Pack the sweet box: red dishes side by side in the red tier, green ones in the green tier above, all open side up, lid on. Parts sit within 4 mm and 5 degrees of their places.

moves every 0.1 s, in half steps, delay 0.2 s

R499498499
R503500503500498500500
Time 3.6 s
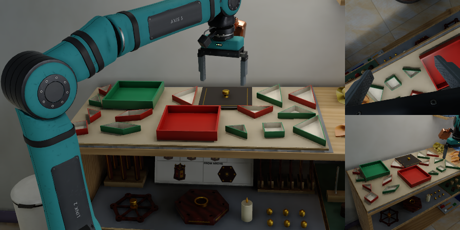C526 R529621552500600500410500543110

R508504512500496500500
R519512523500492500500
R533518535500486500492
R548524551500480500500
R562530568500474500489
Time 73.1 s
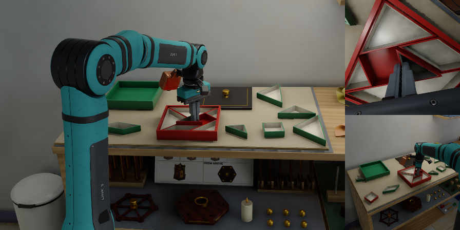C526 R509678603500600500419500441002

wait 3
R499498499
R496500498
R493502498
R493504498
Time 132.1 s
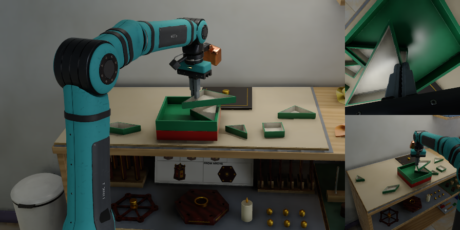C526 R507658608500600500424500565002

R436510461500532500500
R454520471500524500500
R474526483
R486524491
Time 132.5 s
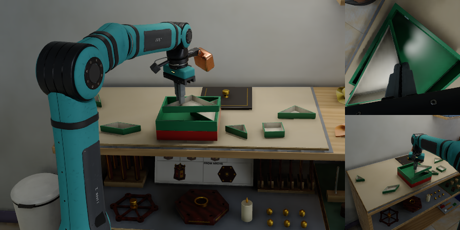C526 R495660601500600500439500579002

R496514496
R497506497500502500500
hold
hold
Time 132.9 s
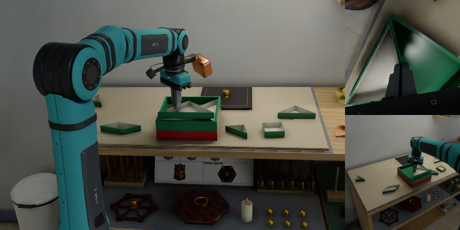C526 R494663600500600500440500580002

hold
hold
hold
R501498499
R503498497
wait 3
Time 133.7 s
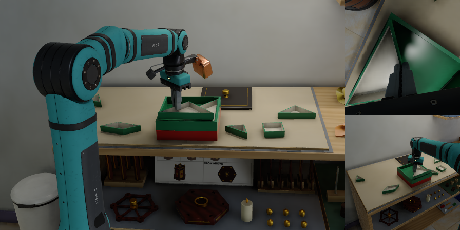C526 R495663600500600500441500581002

R500500500
R500502503
R500504506
R498504504
R500504503
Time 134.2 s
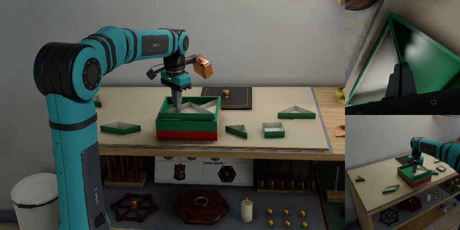C526 R495663601500600500441500581002

hold
R500502500
R499500499
hold
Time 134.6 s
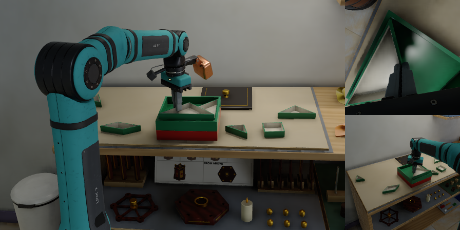C526 R495664601500600500441500581002

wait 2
R500498497
R500498494
hold
R500500497
R499502499
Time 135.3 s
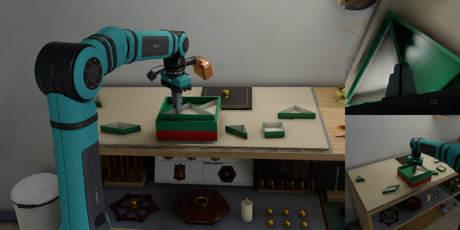C526 R495665601500600500441500581002

R499504499
R497506497
R499508499
R499512499
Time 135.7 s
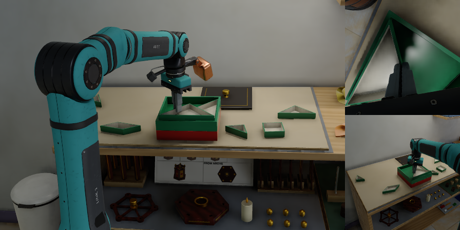C526 R495665601500600500441500581002

R499514499
R499516499
R500514497
hold
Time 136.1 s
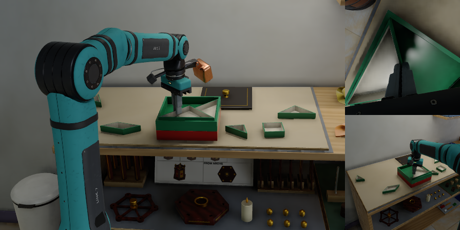C526 R494668601500600500441500581002

hold
hold
R499498499
hold
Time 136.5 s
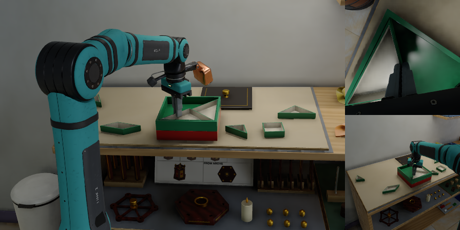C526 R494670601500600500441500581002

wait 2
R501500499
R503502497500498500500
R503504497
hold
R500502497
hold
